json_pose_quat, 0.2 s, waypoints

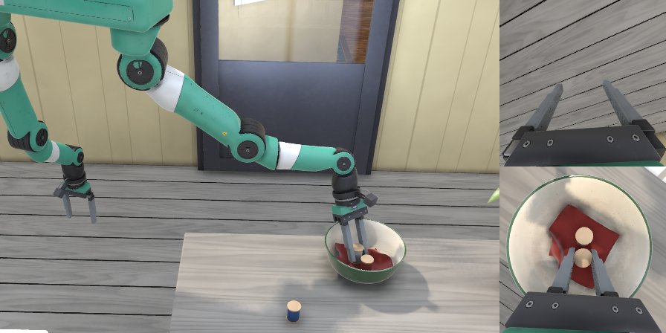R 79 -717 641, -29 -33 -90, -75 66 0, 30. L 229 200 406, 0 0 -100, 0 100 0, 80. Base. Camera -1071 -772 1644, 80 24 -56, 30 -95 2
{"right": {"position": [0.079, -0.717, 0.641], "rotation": [0.207, 0.401, -0.887, 0.094], "gripper": 0.030}, "left": {"position": [0.229, 0.200, 0.406], "rotation": [0.000, 0.000, 1.000, 0.000], "gripper": 0.080}, "base": [0.000, 0.000, 0.000]}

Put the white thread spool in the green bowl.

{"right": {"position": [0.079, -0.717, 0.633], "rotation": [0.207, 0.398, -0.889, 0.092], "gripper": 0.045}, "left": {"position": [0.229, 0.199, 0.406]}}
